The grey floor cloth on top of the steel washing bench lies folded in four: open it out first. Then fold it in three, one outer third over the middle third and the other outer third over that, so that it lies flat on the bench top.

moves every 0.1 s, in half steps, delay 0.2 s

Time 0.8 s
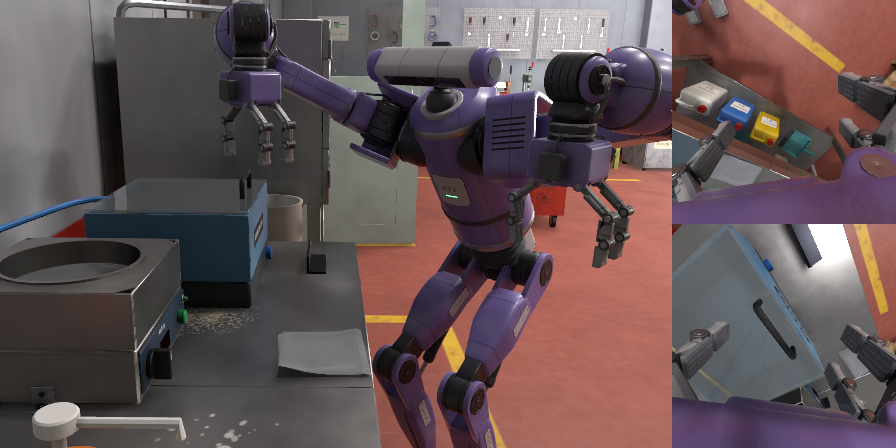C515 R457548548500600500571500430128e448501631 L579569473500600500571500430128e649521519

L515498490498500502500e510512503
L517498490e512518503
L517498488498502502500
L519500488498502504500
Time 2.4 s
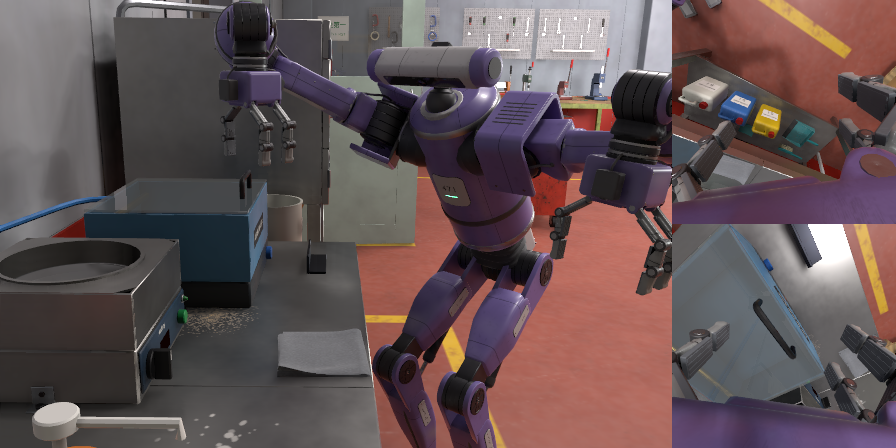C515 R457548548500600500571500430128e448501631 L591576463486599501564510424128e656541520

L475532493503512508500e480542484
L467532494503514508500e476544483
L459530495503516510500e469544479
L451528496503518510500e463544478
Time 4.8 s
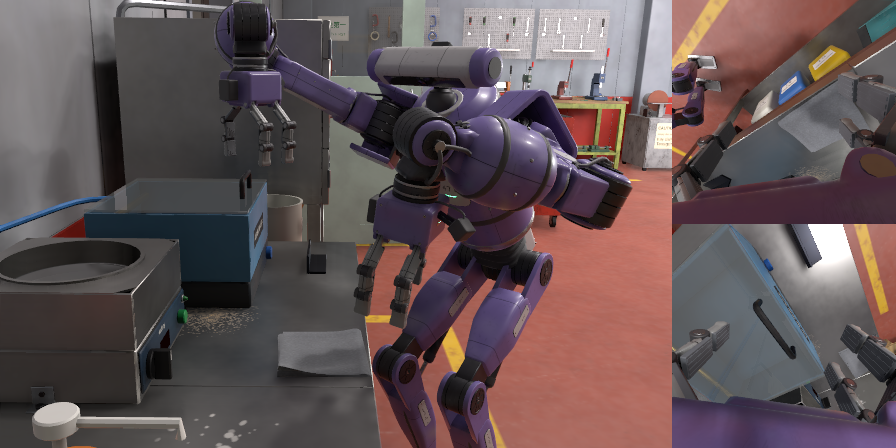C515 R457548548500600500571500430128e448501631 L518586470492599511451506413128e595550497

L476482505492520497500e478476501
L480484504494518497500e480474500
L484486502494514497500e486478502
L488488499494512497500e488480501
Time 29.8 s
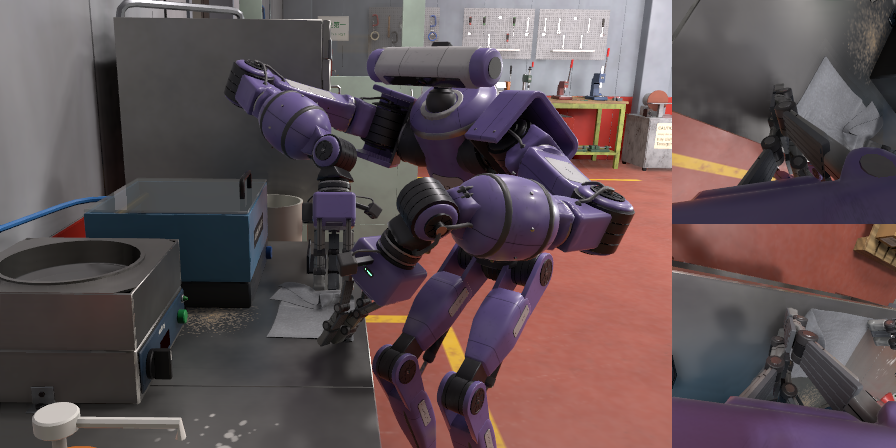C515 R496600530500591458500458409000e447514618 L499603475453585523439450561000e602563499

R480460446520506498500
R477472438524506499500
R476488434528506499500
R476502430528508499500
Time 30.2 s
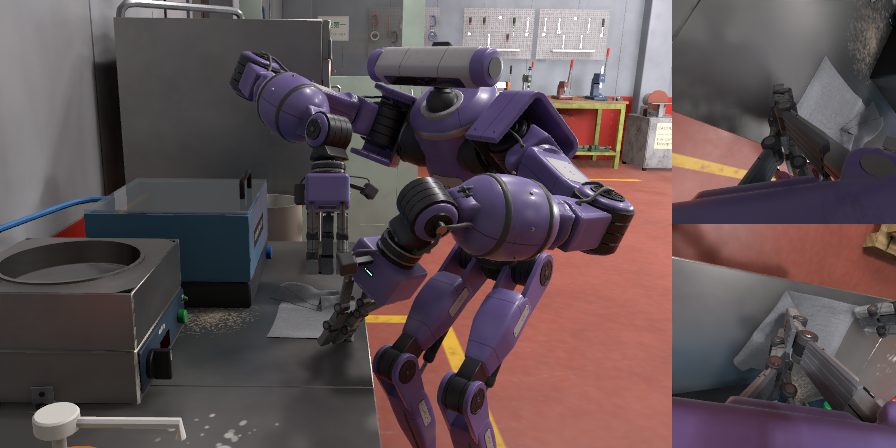C515 R492591520500596471496471404000e453511609 L499603475453585523439450561000e602563499

R474522431526508499500
R475536436524508499500
R477548444520506502500
R483552456516506502500
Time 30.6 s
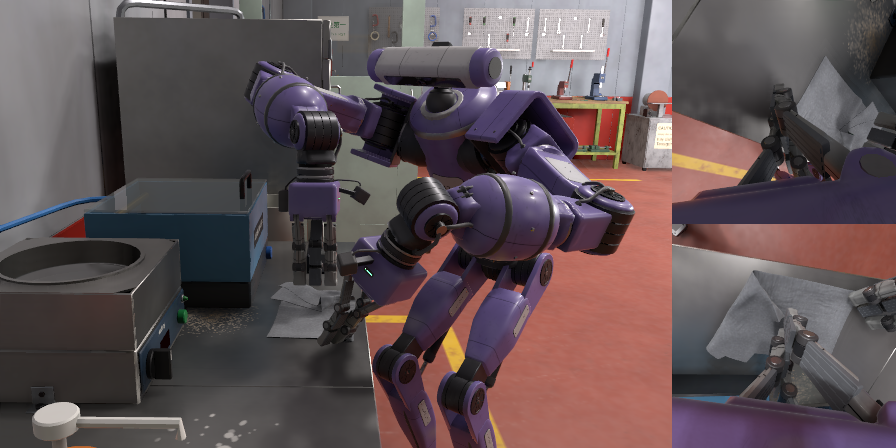C515 R487594506501600492491492401000e465519591 L499603475453585523439450561000e602563499

R490546479
R494530503
R501514528498500502500e478484521
R508504549
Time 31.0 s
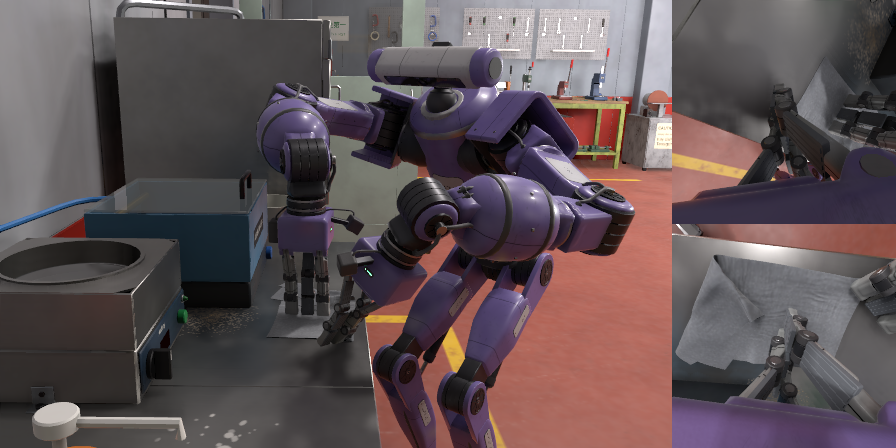C515 R485603501501600500488500401000e471527583 L499603474453585523439449561000e602563499

R509500559
R509502561
R509502559
R509502559
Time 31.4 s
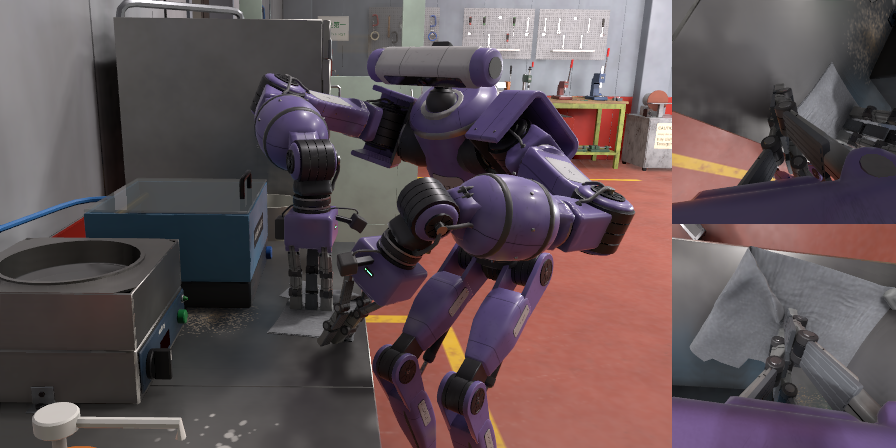C515 R487604513500600499488499401000e463522591 L499603475453585523439449561000e602563499

R506502556
R504500552
R502500548
R502502548
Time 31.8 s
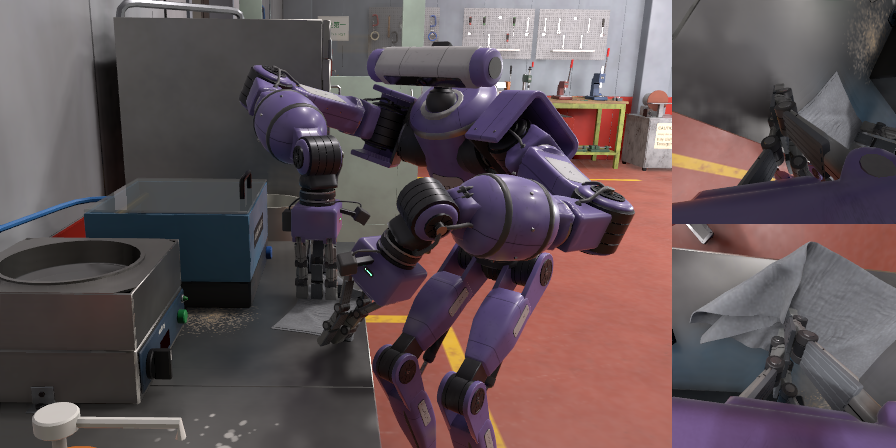C515 R489603525500600499488499401000e457518600 L499603475453585523439449561000e602563499

R504502548
R504496548e484482534
R500482550e484474540
R500468550e487470542
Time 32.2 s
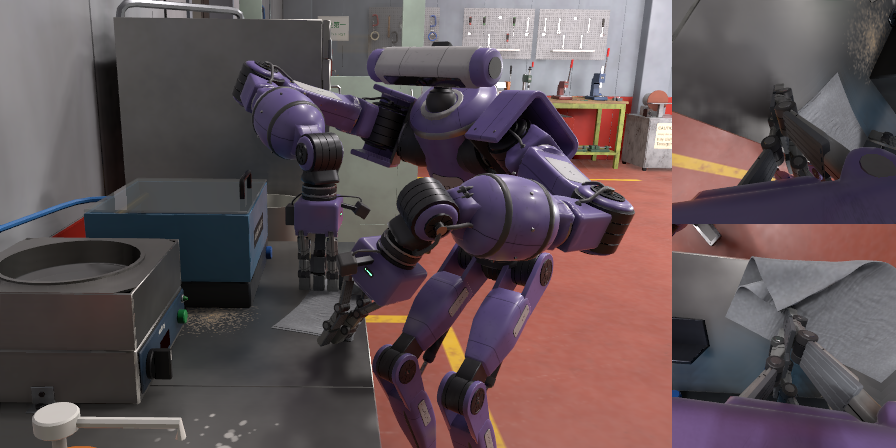C515 R489603536500600499488499401000e453515607 L499603475453585523439449561000e602563499

R500476532e491484527
Re497496508
hold
hold
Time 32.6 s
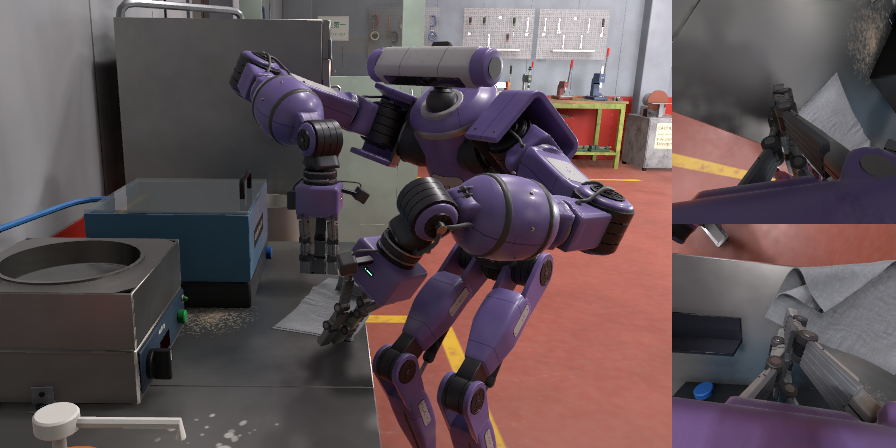C515 R489599543500600499488499401000e450511614 L499603475453585523439449561000e602563499

hold
hold
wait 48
R479500476500506500500
R460502452500510500500
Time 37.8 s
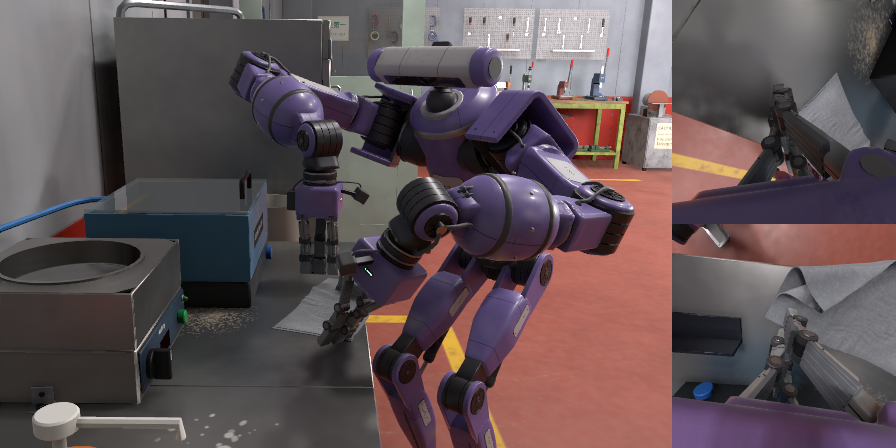C515 R489599543500600500488500401000e450511613 L499603474453585523439449561000e602563499

R467508439500508500500
R489514441
R518516460
R538512482
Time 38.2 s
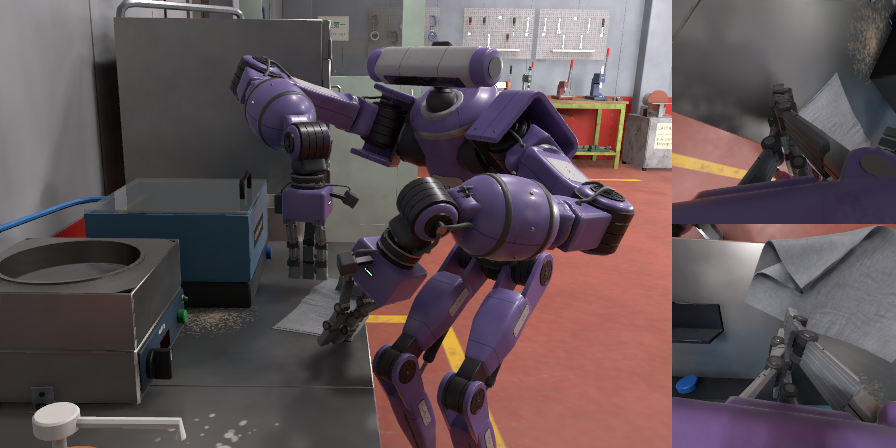C515 R483600533500600500483500401000e453515607 L499603475453585523439450561000e602563499

R548506500e516490482
R552502510e515484488
R550500514500500500500
R550502516
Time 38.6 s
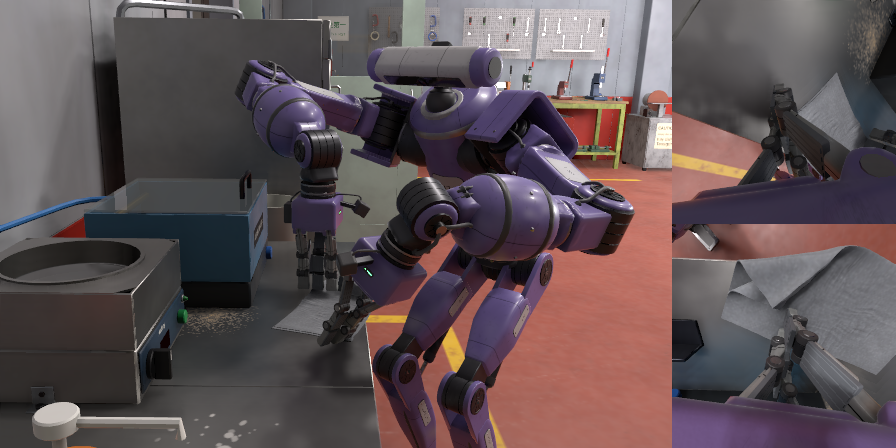C515 R492602530500600500483500401000e457514602 L499603474453585523439450561000e602563499

R552500514
R548500515
R529500509
hold
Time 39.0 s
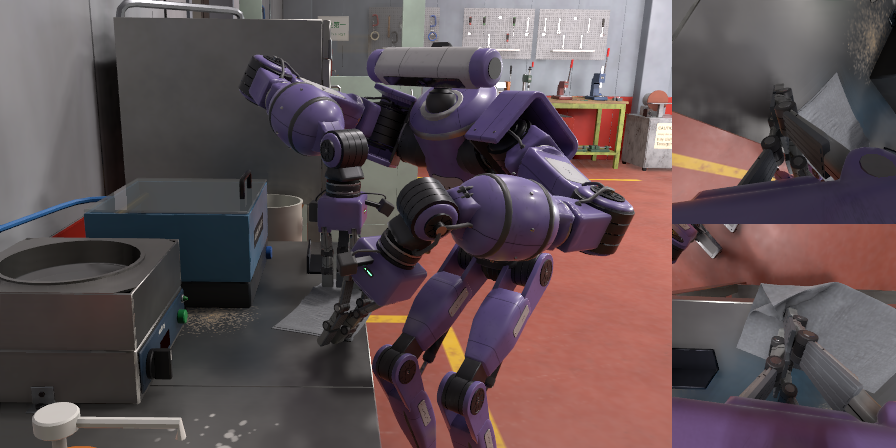C515 R503602534500600500483500401000e459513600 L499603474453585523439449561000e602563499

hold
hold
hold
hold
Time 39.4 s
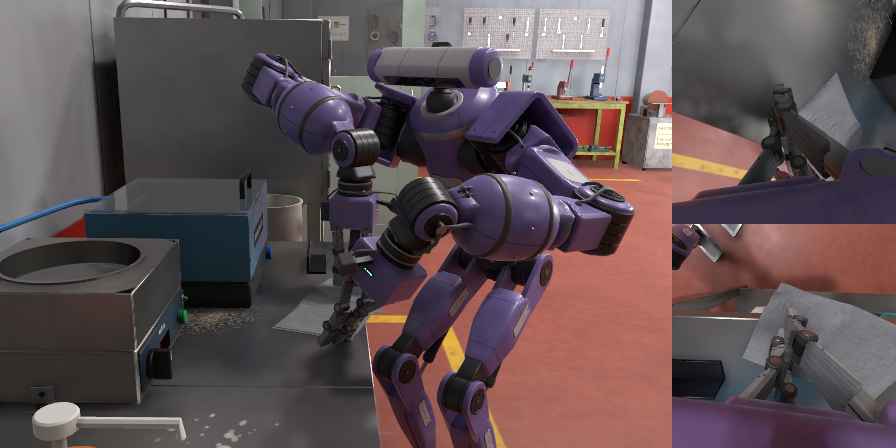C515 R505602534500600500483500401000e459513599 L499603474453585523439449561000e602563499

hold
hold
hold
hold
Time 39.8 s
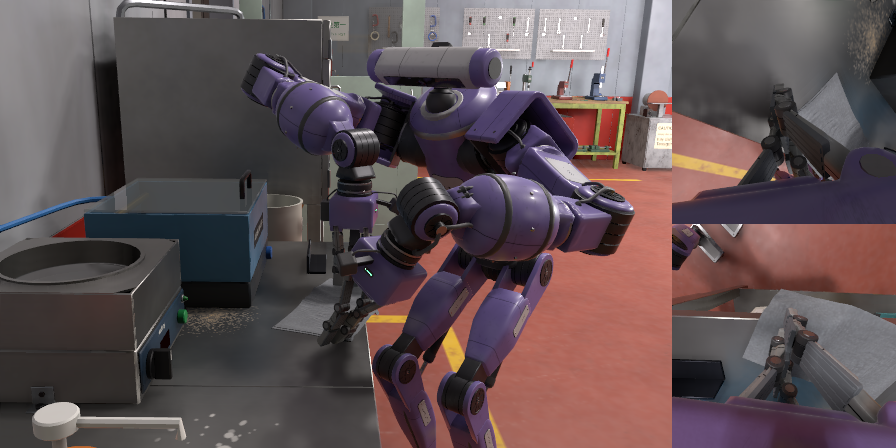C515 R505602534500600500483500401000e459513600 L499603474453585523439449561000e602563499

hold
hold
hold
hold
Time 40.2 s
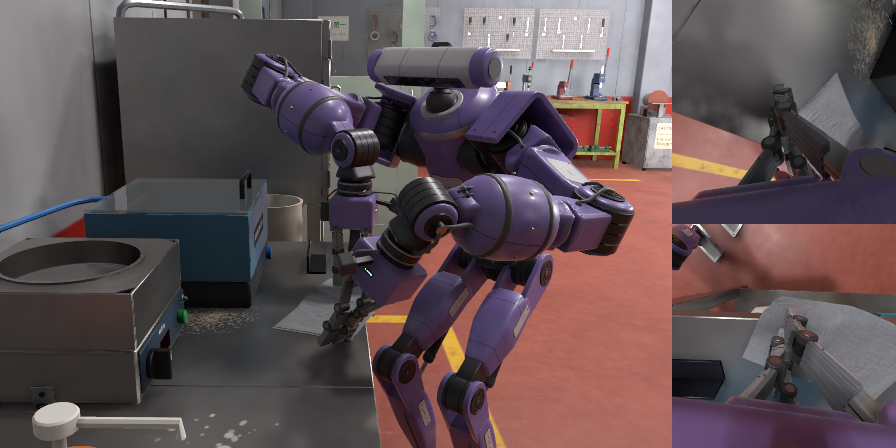C515 R505602534500600500483500401000e459513600 L499603474453585523439449561000e602563499

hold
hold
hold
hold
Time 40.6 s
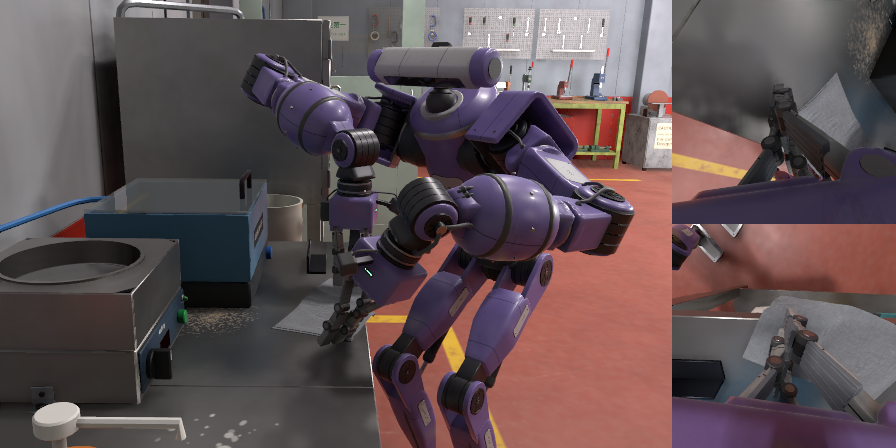C515 R505602534500600500483500401000e459513600 L499603474453585523439449561000e602563499

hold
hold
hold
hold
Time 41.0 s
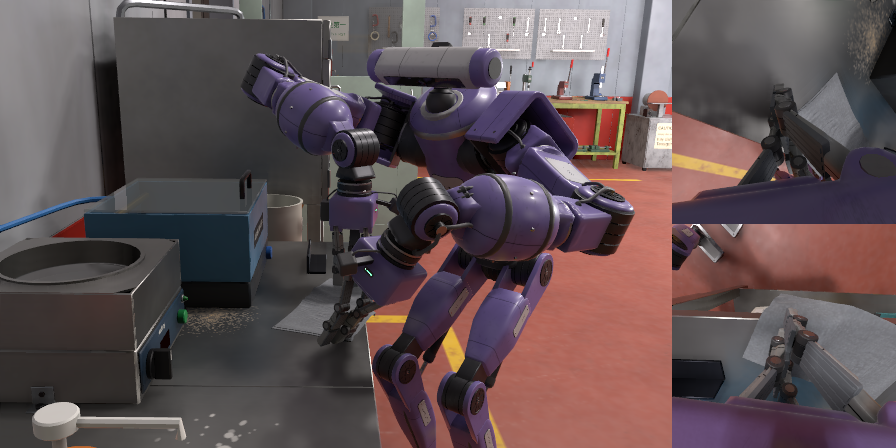C515 R505602534500600500483500401000e459513600 L499603474453585523439449561000e602563499

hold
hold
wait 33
R486508502
R474512503
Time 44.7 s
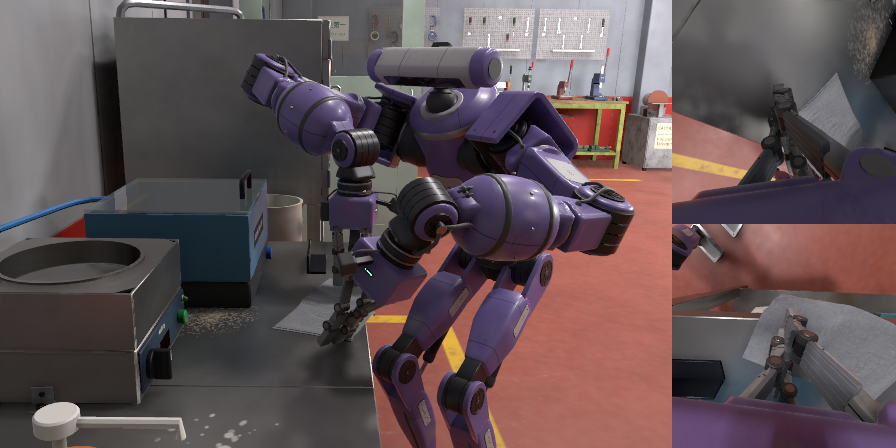C515 R505602534500600500483500401000e459513600 L499603474453585523439449561000e602563499

R480514502
R492512501
R494506499500496500500
R484506500500492500500
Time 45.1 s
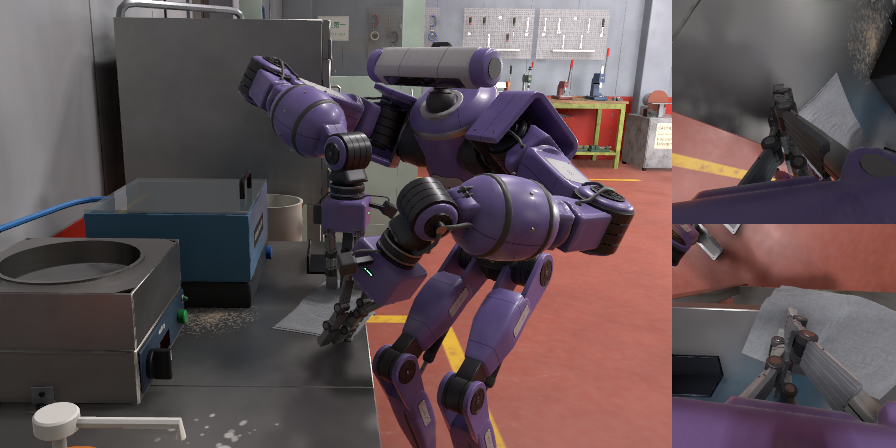C515 R502604535500600500483500401000e457514601 L499603475453585523439450561000e602563499

R472506499500488500500
R466506498500482500500
R457506495502478500500e489506511
R453506493502478500500
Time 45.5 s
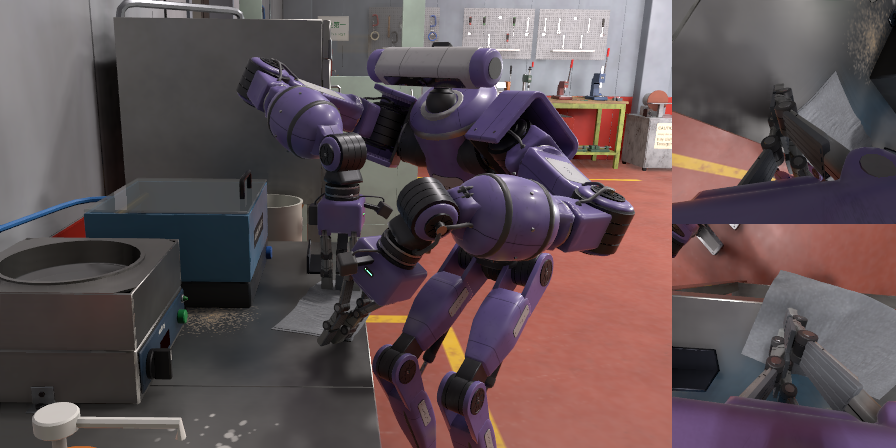C515 R498604535500600499490499400000e455515603 L499603475453585523439450561000e602563499

R457506493500480500500
R465506494500482500500
R479506496
R492506499500496500500
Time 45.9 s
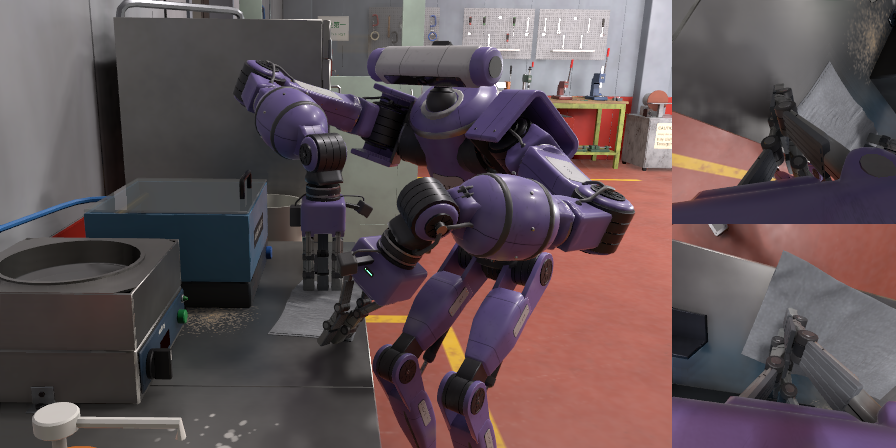C515 R489604534500600500506500400000e453517606 L499603475453585523439450561000e602563499

hold
hold
hold
hold
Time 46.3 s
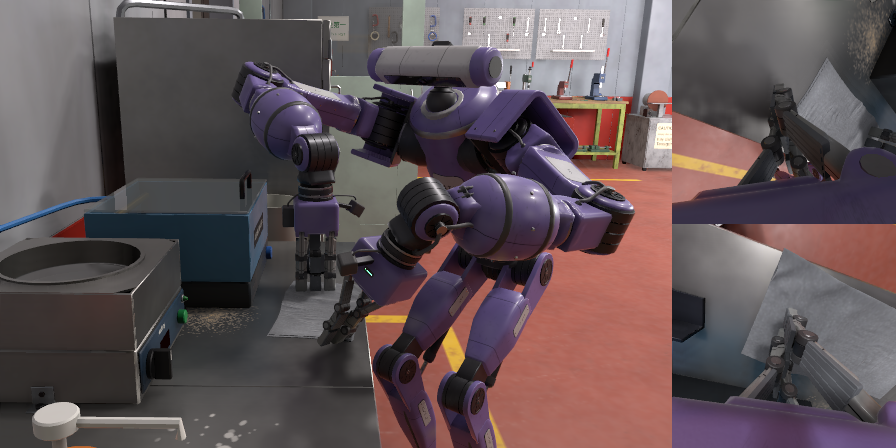C515 R487604533500600499509499400000e453517606 L499603475453585523439450561000e602563499

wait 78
R500492500 L502490500
R499478494498500500500 L498472498
R505472469486504498500 L476468487498492498500
R511476442473508493500 L457478477496482496500e459484495
R513486420460512488500 L439490477496474496500e449488496
R515492406452514487500e493514505 L428496484496470496500
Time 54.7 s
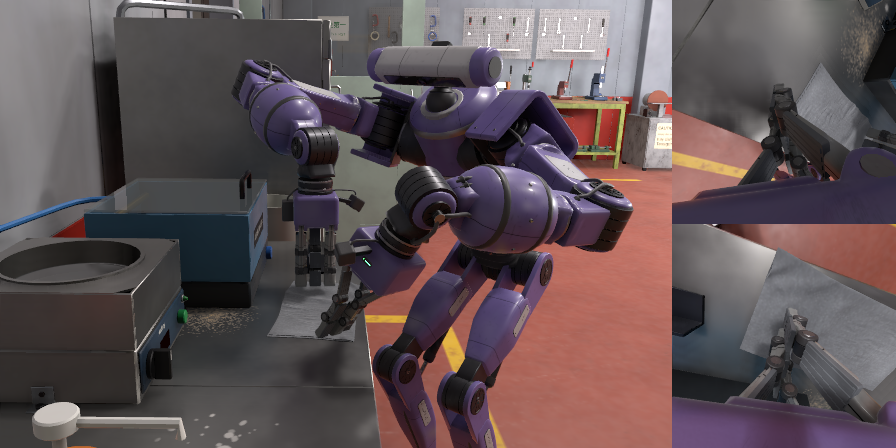C515 R488599529501600492507492401000e453516607 L496598473453586520435451558000e597560498

R517496399448514486500e492518503 L423504499496468496500
R519502401450514484500 L425510513496468498500
R516510412456512483500 L434516522496470500500
R512516430462508486500 L447524528498476500500
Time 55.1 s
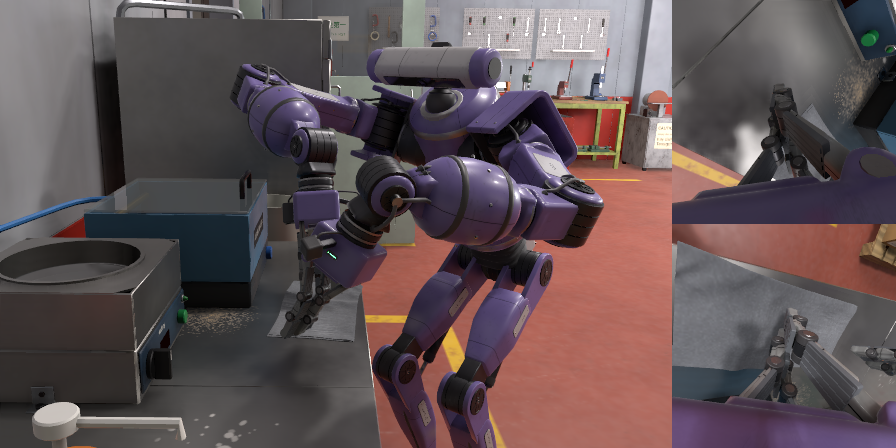C515 R492598508508591459495459409000e451520607 L480598471453588507423454544000e584560498

R507510459477504493500 L470514520498486502500
hold
L502498500
hold
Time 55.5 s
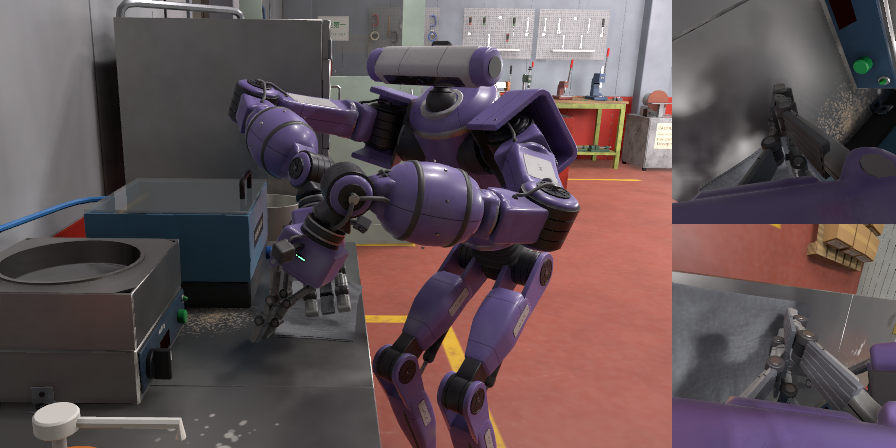C515 R494600496513579440487442420000e451526605 L471601475452588499417455533000e580562499

hold
hold
hold
R502502502
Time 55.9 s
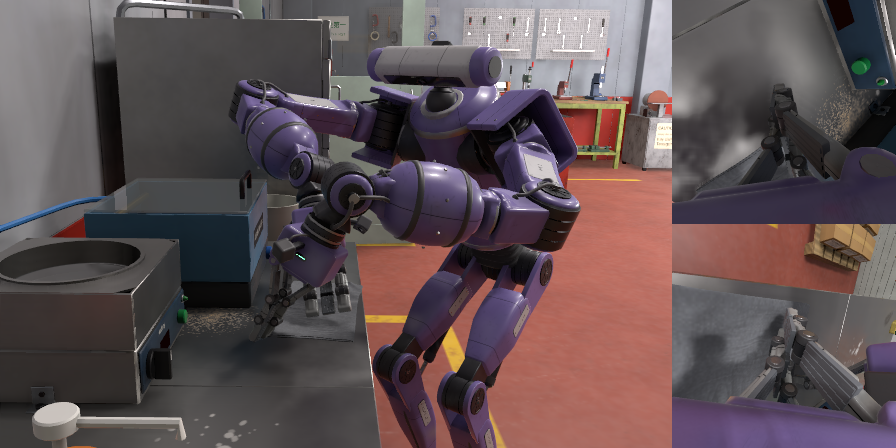C515 R494600496513579440487441420000e451526606 L471601475451587499417454533000e580562499

hold
hold
hold
hold
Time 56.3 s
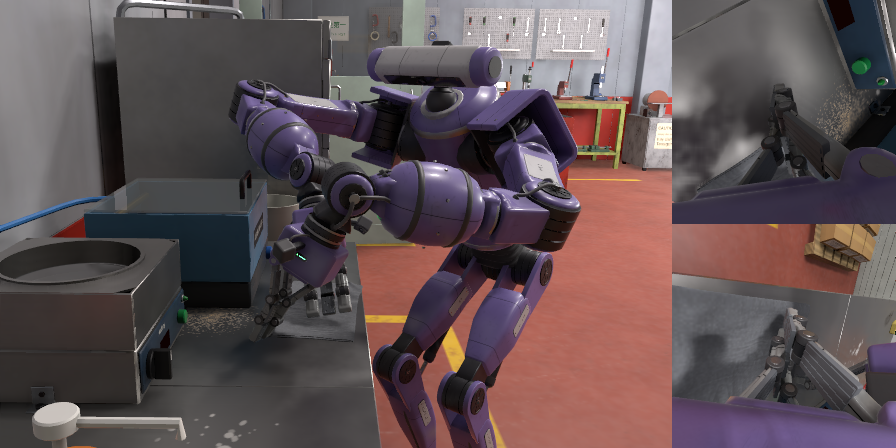C515 R494600496513579440487441420000e450526606 L471601475451587499417454533000e581562499

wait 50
R500504500 L500504498
R500508500 L500508496
R500510500 L500510498
R500510500 L500510500
R500508500 L500510500
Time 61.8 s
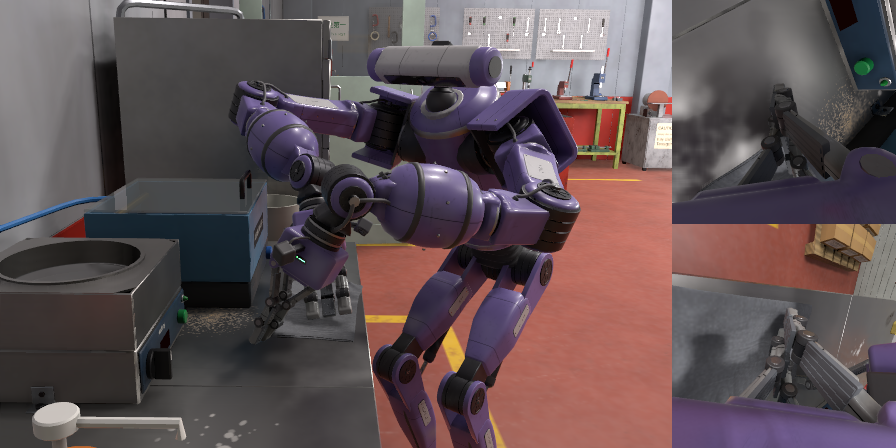C515 R494602496513579440487441420000e450527605 L471602475451587499417454533000e580562499

R500506498 L500510500
R498504498
hold
L500510500
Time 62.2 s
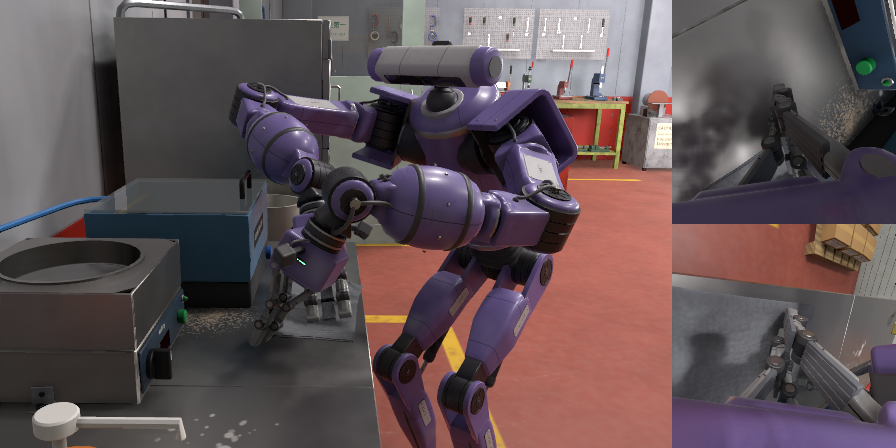C515 R494603496512579440487441420000e451528605 L471603475451587499418454533000e580563500

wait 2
R507504507
R516504514
R520504516
R520504514e500492502
R513504511
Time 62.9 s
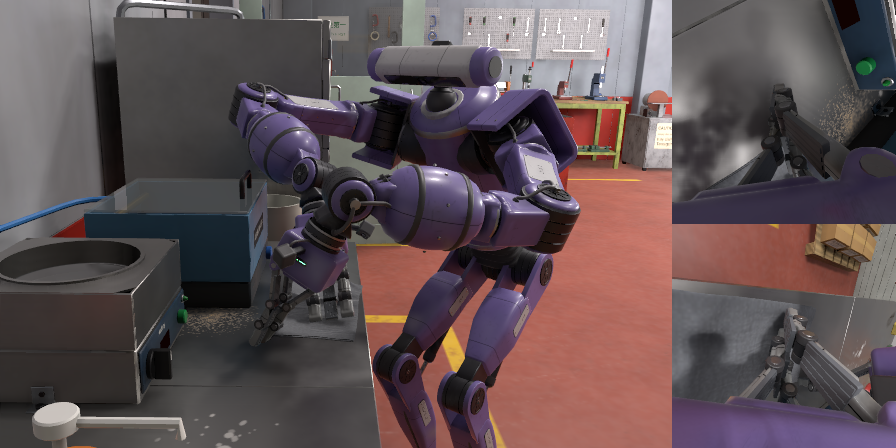C515 R496603498512579440487441420000e450528606 L471603475451587499418454533000e580563500

hold
hold
hold
hold
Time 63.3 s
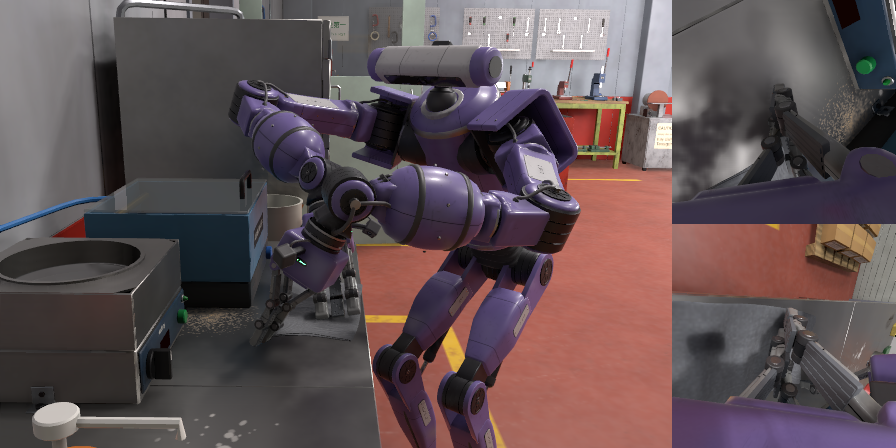C515 R498603500512579439487441421000e450527606 L471603475451587500418454533000e580563500

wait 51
R516504512
R529504521
R533504524
R531504525
R531504527
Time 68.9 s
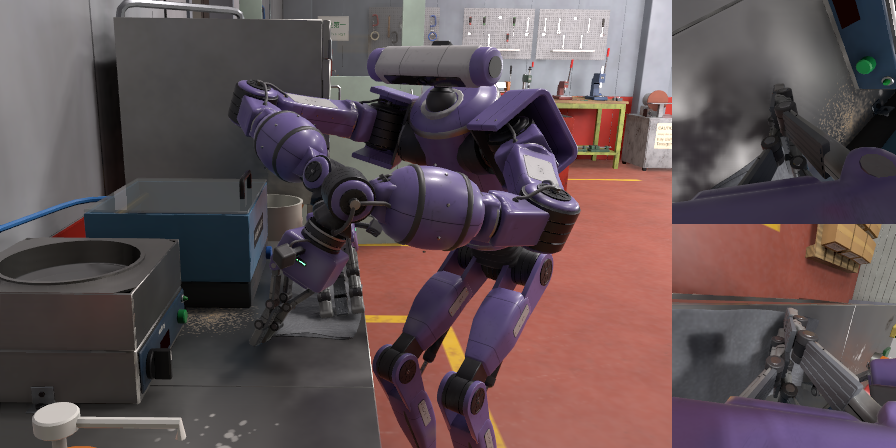C515 R501603502512579439487441420000e450527606 L471603475451587500418454533000e580563500

R531504527e500500500
R531504525e500498500
R531504525e500498500
R531504525e502498498
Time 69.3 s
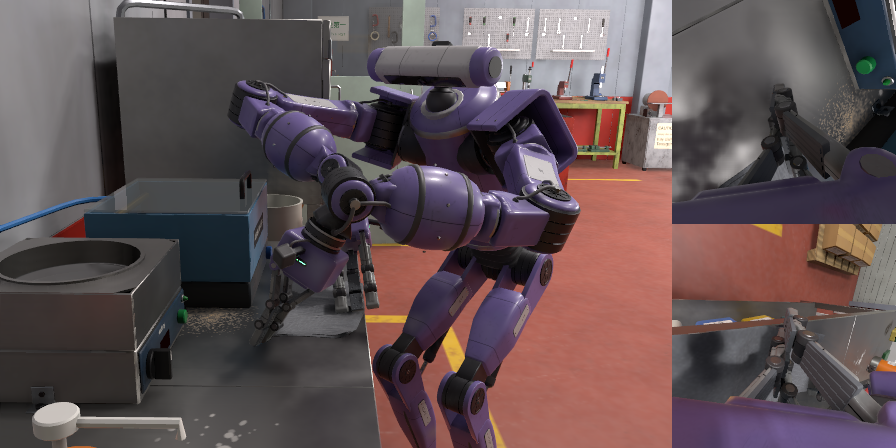C515 R508603508512579439487441421000e450527607 L471603475451587500418454533000e580563499

R529504523
R520504514
R509504505
hold
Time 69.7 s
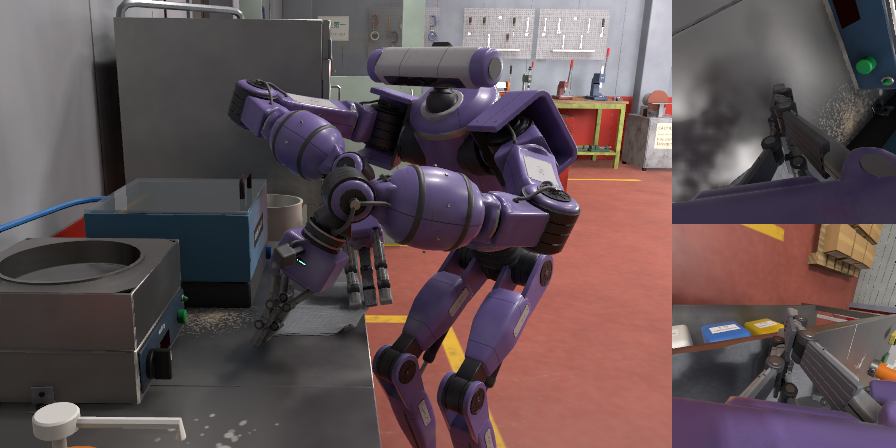C515 R513603513512579439487441421000e450526606 L471603475451587500418454533000e580563499

hold
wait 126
R502496500
R502488500 L500508498
R502480500 L500496498
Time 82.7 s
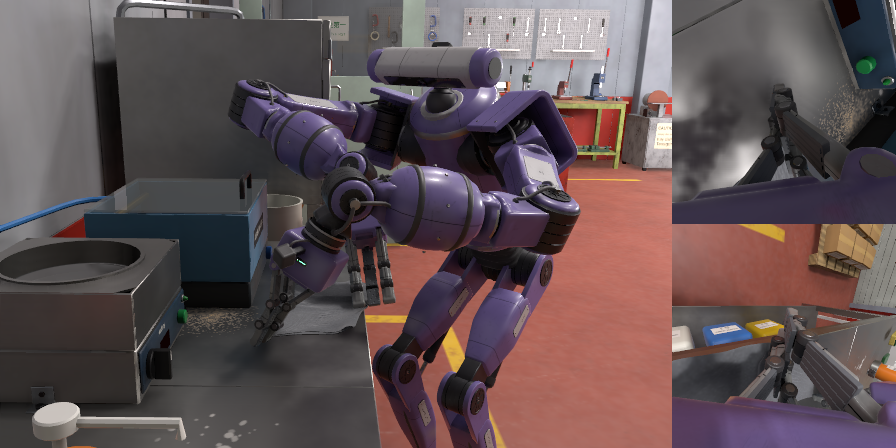C515 R514602513512579440487441420000e450526606 L471603475451587500418454533000e580563499

R500478500 L500482496500496498500
R492482499498502500500 L496480496507478495500
R482488498498504500500 L494486497519456492500
R475492495498504498500 L492494501527438489500
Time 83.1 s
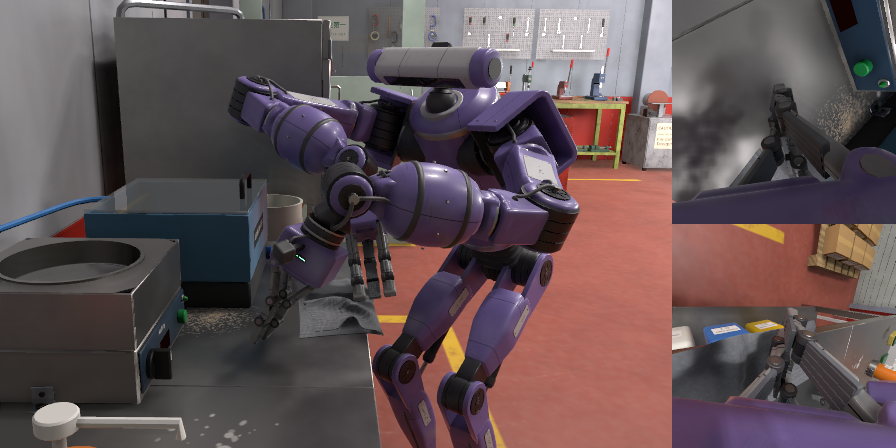C515 R513598513512579439486441421000e450524608 L471600474453588499415455526000e579562499

R472494487496504498500 L488494503531426486500e460482507
R470498483494504501500 L489498507531416486500
R467500480494506501500 L487498512531408486500
R465502476496506498500 L488502516529404487500
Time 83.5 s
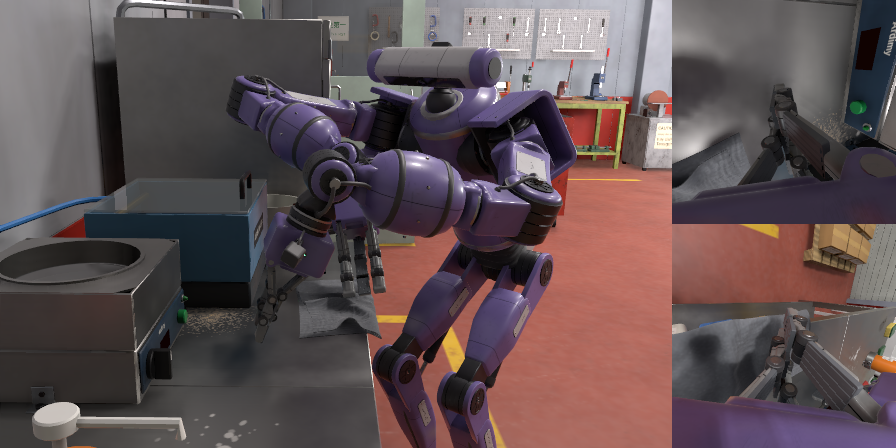C515 R508597511510577437484439423000e448525610 L469599475463593496412463469000e571559501

R465504472496506498500e500506498 L488504517525404487500
R468508469494506501500e502506496 L490506521521408490500e457492513
R472508469494504501500 L491508523517414490500
R476506469496504500500 L491506523511426493500
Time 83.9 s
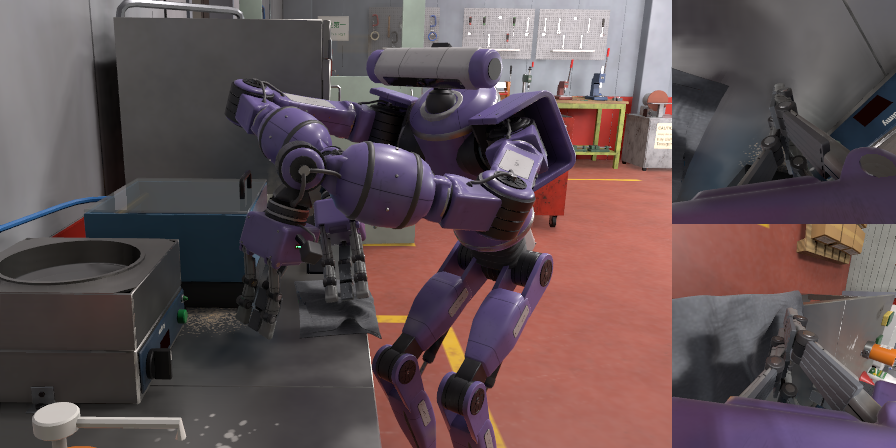C515 R500599505508575434480436426000e448526610 L466600479476597493454482413000e561558503

R479512474498504498500 L493512525509442495500
R488506483 L495506513506466497500
hold
hold
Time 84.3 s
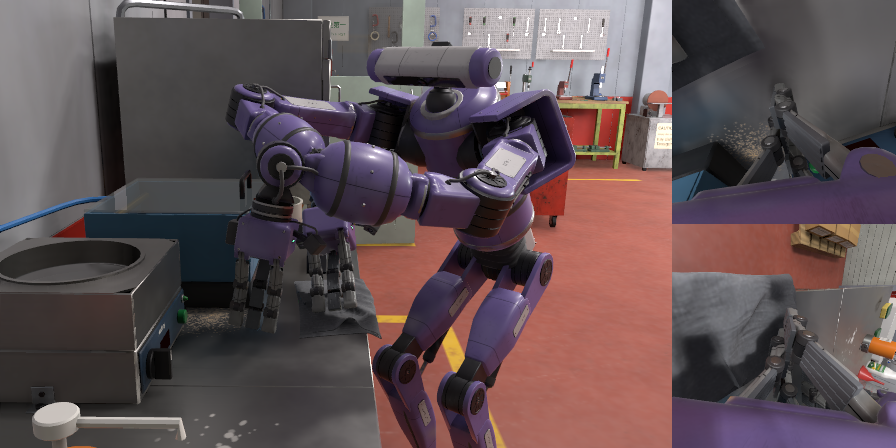C515 R496600499507573432478435428000e448529609 L465601483484598491494490401000e555558506

hold
L500500500500500500500
hold
hold
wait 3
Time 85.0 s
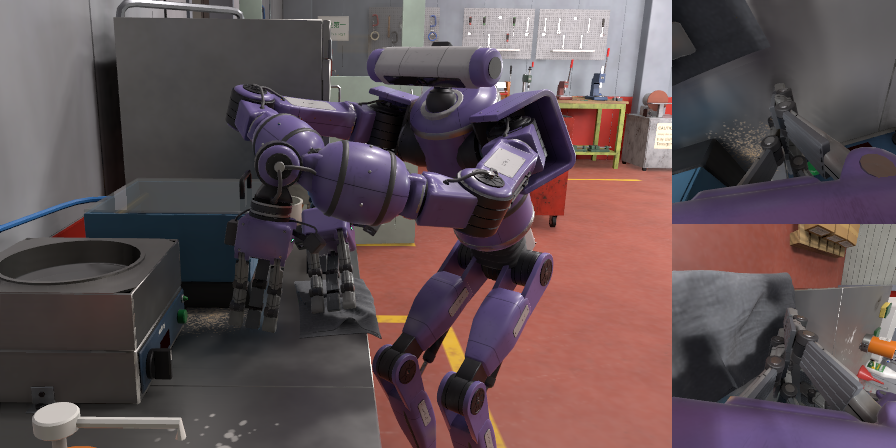C515 R496600499507573432478435428000e448529609 L465601483484598491495490401000e555558506

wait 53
R506494515500496502500 L513496511514502498500
R511490529502494502500 L527490523528502499500
R511492529502494500500 L529490525532502500500
R511496523502494500500 L523494526530502499500
R510498521502494500500 L519498526528502497500
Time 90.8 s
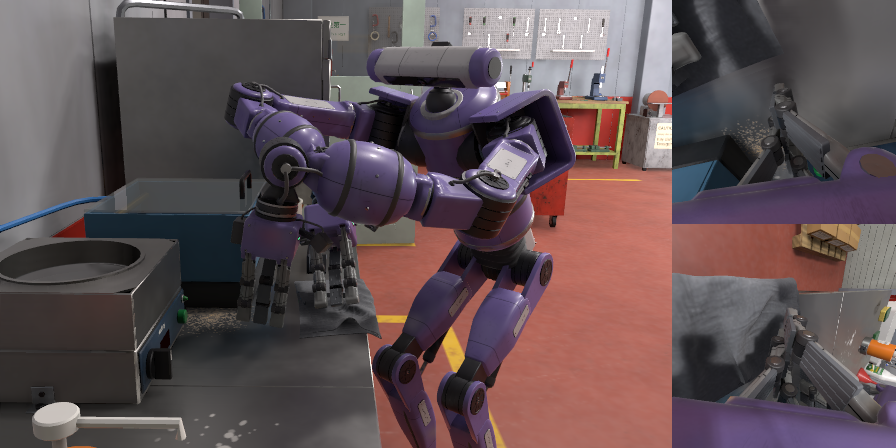C515 R498598504508574433481435426000e447527611 L469599487484599507494506400000e557559505

R508498521502494500500e495488513 L517498526526504499500
R508500521502494500500e497486510 L517498528526504499500
R510502521502494500500 L513500529526502499500
R512504521502494500500 L512504531526502499500
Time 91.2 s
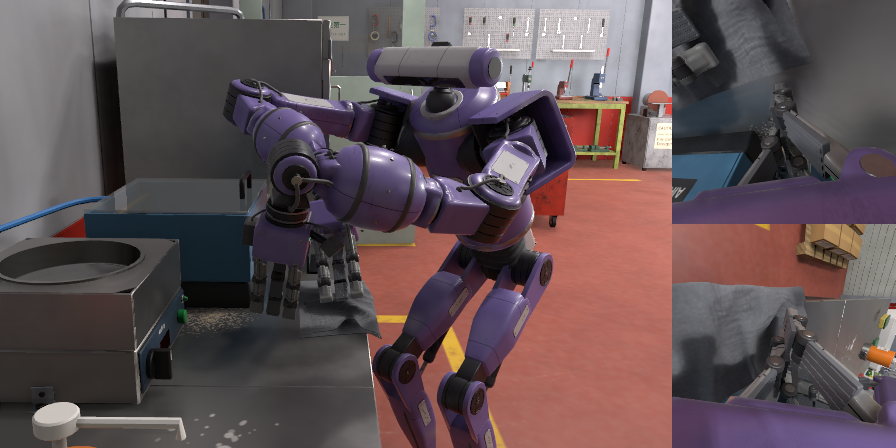C515 R500598508511574434484436425000e446525614 L473599493485595527492526404000e558561505

R510504519502494500500 L512504533526502499500
R510508519502492500500 L513506539530502499500
R510510519502492500500 L509508543532502498500
R508508513 L503508530522502497500
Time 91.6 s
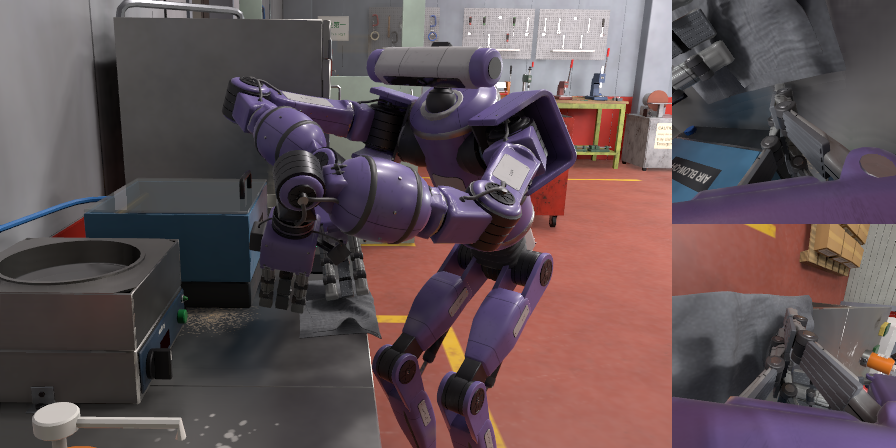C515 R502599513515575436488437423000e445525616 L476600500486588546490545411000e559565506

hold
hold
hold
hold
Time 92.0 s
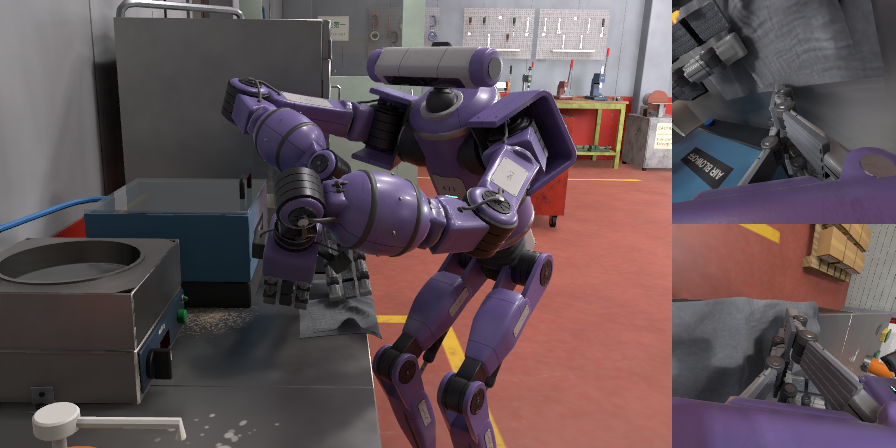C515 R503600515516575436489437423000e445526617 L476600504488583554490553416000e558567507

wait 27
R500502500
R500508500 L502506500
R500514500 L502512500
R500514500 L502516500
R500512500 L500514500
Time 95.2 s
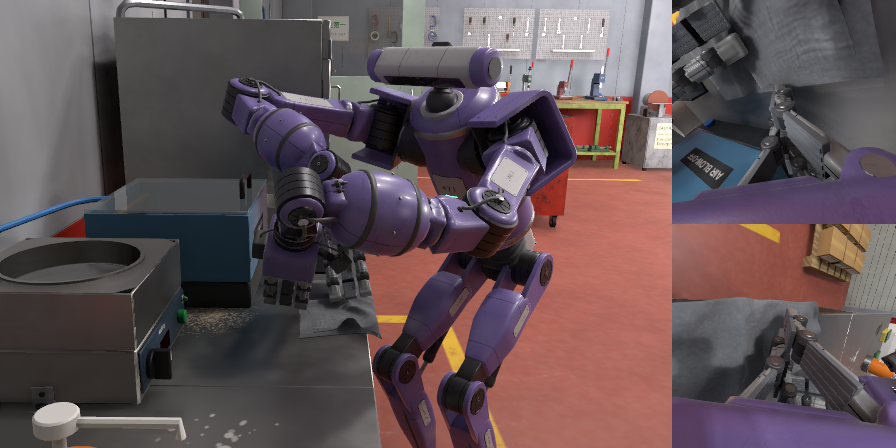C515 R503601515516576436489437423000e444527616 L476601504488583554490553416000e558567507

hold
hold
R500506500500500500500
hold
